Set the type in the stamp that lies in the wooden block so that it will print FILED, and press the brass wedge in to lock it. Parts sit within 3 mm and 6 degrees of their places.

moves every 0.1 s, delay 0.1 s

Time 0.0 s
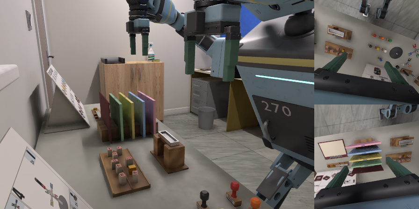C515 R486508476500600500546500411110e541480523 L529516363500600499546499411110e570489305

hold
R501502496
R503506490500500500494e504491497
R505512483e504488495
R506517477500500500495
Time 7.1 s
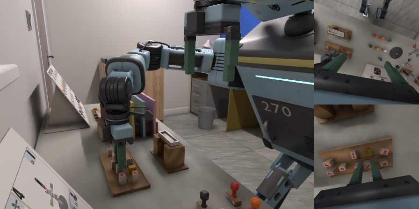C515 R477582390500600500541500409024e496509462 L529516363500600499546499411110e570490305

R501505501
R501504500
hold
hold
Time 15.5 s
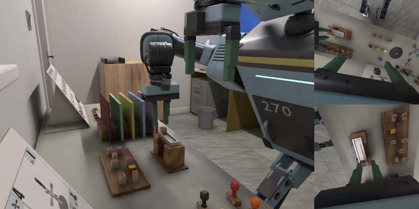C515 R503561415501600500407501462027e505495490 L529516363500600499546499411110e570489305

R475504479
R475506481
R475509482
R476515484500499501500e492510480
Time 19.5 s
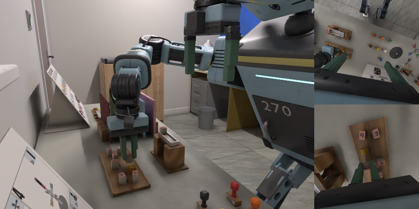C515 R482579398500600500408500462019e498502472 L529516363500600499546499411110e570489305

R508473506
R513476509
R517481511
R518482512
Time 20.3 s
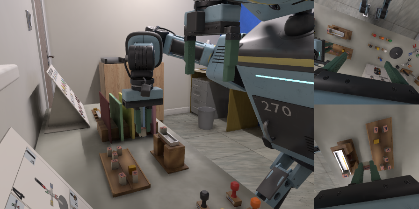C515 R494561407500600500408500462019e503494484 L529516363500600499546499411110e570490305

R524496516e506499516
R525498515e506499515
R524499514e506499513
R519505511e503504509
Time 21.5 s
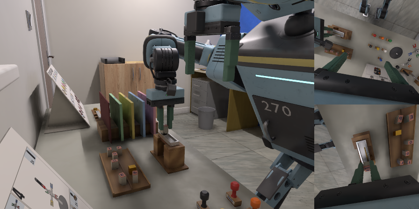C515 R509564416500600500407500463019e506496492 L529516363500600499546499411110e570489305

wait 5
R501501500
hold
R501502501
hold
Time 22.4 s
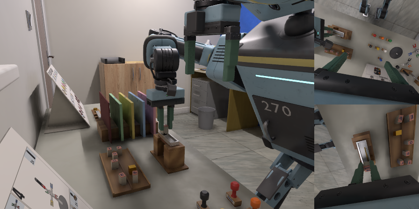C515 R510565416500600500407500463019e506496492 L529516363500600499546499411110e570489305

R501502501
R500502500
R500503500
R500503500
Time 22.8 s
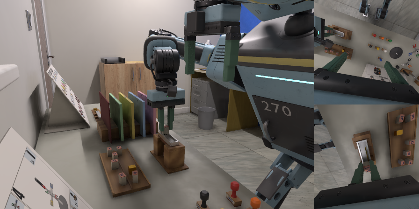C515 R510566416500600500407500463019e506496492 L529516363500600499546499411110e570489305

R500503500
R500503500
R500503500
R500503501
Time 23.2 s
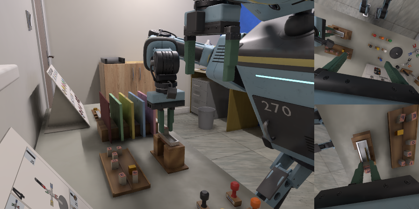C515 R510567416500600500407500463019e505497492 L529516363500600499546499411110e570489305

hold
R499501501
hold
hold
R499501501501500500515
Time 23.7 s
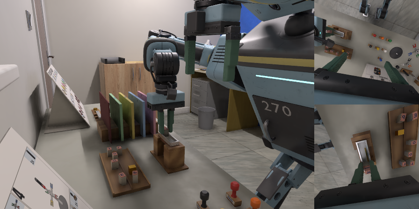C515 R510567416501600500407500463019e505497492 L529516363500600499546499411110e570489305

R499500501501500500508
hold
hold
hold
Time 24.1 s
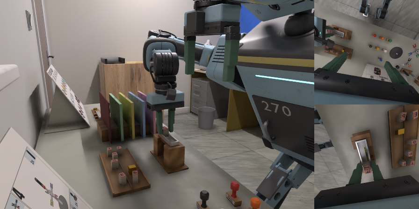C515 R510567416501600501407501463027e505497492 L529516363500600499546499411110e570489305

hold
R501494500
R501488500
R497484499500496500500
R493483499500492500500
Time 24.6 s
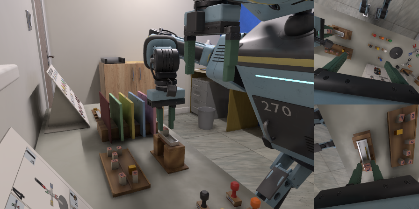C515 R509563416500600501408501460027e506495492 L529516363500600499546499411110e570489305

R490488500500488500500
R487494502500484500500e501503505
R486499502500482500500e500505504
R486501501500482500500e499505502
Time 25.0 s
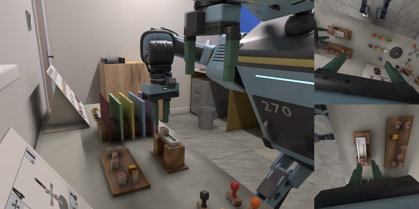C515 R504560417500600501419501442027e507495494 L529516363500600499546499411110e570490305

R486502500500482500500e499503501
R486501500500482500500e499503500
R486501501500482500500e499504500
R486501501500482501500e499504500
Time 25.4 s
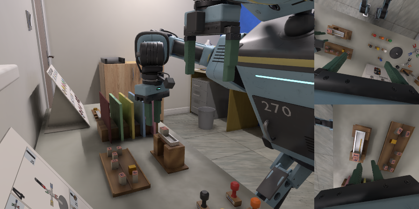C515 R499560417500600501438501422027e506497494 L529516363500600499546499411110e570489305

R486501501500482501500
R485501500500482500500
R484501500500482500500
R485502500500482500500
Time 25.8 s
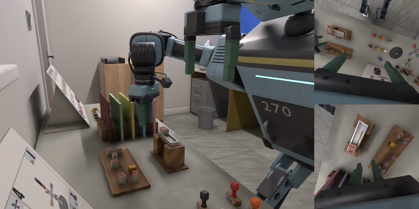C515 R492561417500600500461500408027e506498493 L529516363500600499546499411110e570489305

R485502501500482500500
R485503501500482500500
R485506500500482500500
R485509500500482501500e497507497
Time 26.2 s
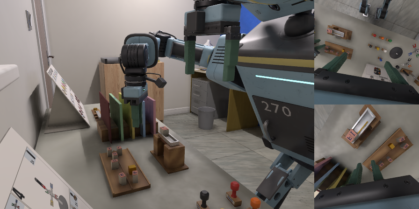C515 R486562418500600500487500401027e505499492 L529516363500600499546499411110e570489305

R484511501500482501500e497509498
R483512502500482500500
R483513501500482500500
R484514500500482500500
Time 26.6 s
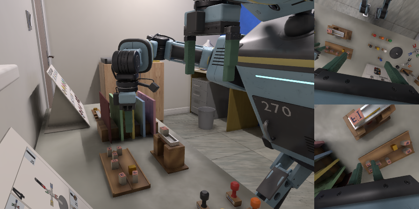C515 R479567418500600500514500401027e504502491 L529516363500600499546499411110e570489305

R485515500500482500500
R485516500500483500500
R489519500500488501500
R494521501500494501500
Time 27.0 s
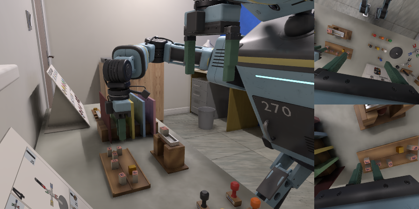C515 R473575418500600500537501407027e502505488 L529516363500600499546499411110e570489305

R498516501
R500510501
R500506500500500500500
R500504500
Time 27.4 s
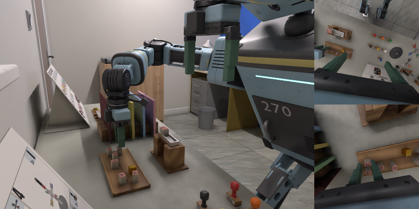C515 R473580419499600500538501408027e502507488 L529516363500600499546499411110e570489305

hold
R501501499
hold
R500500500
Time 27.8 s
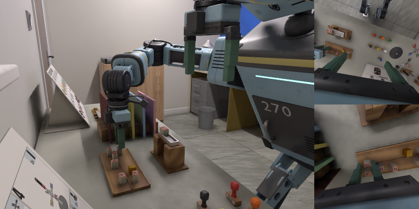C515 R473581418499600500538501408027e501507487 L529516363500600499546499411110e570489305

hold
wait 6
R500500499e499505501
R500501498500501500500e499505500
R500503499e499502499
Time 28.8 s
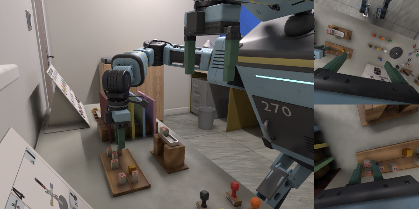C515 R473580418499600501538501408027e501508487 L529516363500600499546499411110e570489305

R500503499
R500503499
R500504499
R500505500
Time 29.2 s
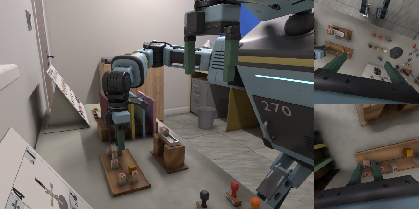C515 R473582418499600500538501407027e501508487 L529516363500600499546499411110e570489305

R501506500
R501505500
R500504501
hold
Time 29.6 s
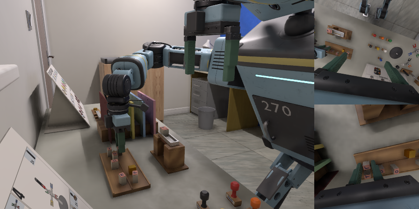C515 R473584418499600501538501407027e501509487 L529516363500600499546499411110e570489305

hold
hold
R500500499500501500473
hold
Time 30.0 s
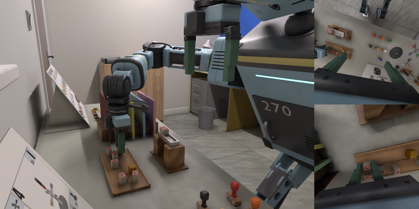C515 R473584418499600501537501407021e501509487 L529516363500600499546499411110e570489305

R500500500
hold
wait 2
R500494500
R500487500
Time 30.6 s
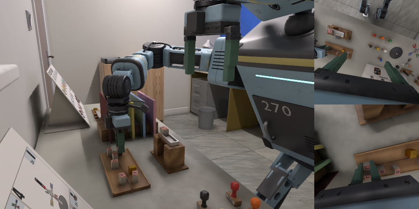C515 R473584418500600501537501407019e501509487 L529516363500600499546499411110e570489305

R501480500
R502476501500501500500
R505475500500506500500
R510478499500512500500
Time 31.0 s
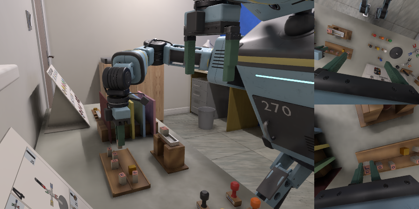C515 R473575418499600500535501406019e502504488 L529516363500600499546499411110e570489305

R514483498500516500500
R514487498500518499500e502496503
R515491498500519499500e502498504
R515492498500518500500
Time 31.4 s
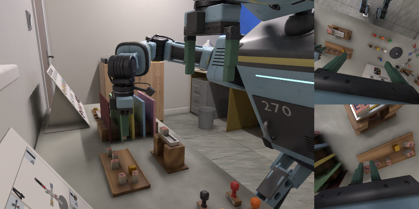C515 R479568417500600500512500401019e503502490 L529516363500600499546499411110e570490305

R515491498500518500500
R515491498500518500500
R514491497500519500500
R514491497500518499500
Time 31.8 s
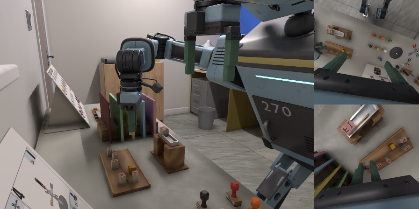C515 R485565416499600501484500401019e504499491 L529516363500600499546499411110e570489305

R514490497500518499500
R515491497500518500500e501497501
R516493497500519500500
R517495498500519500500
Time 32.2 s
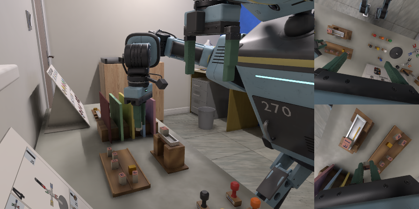C515 R491561415500600500458500409019e505497491 L529516363500600499546499411110e570489305

R518497499500518500500
R518498499500518500500
R518499498500518500500
R518500497500519499500
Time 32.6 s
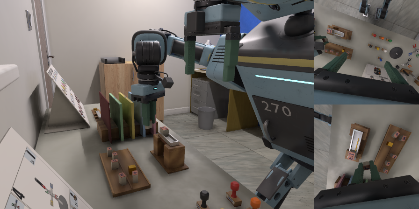C515 R499559414500600501435500424019e505495491 L529516363500600499546499411110e570489305

R517500497500518499500e499500498
R517499497500518500500
R518500498500519500500
R518501498500518500500
